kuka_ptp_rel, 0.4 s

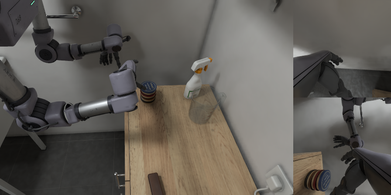R joints 2 -2 105 -125 90 57, 421 -14 178, 57 40 -72, -47 87 11, 92, tips 15 -7 124, 25 100 125, 5 100 125, -16 101 122, -39 98 105. L joints -8 -9 109 -27 -113 117, 306 279 38, 13 -25 -96, 57 -77 28, 96, tips 15 12 123, 26 -105 124, 5 -106 125, -16 -106 122, -40 -102 103. Torso joints 548. Camera 389 -617 712, 9 68 -73, 100 -9 4

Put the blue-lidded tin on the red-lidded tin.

END
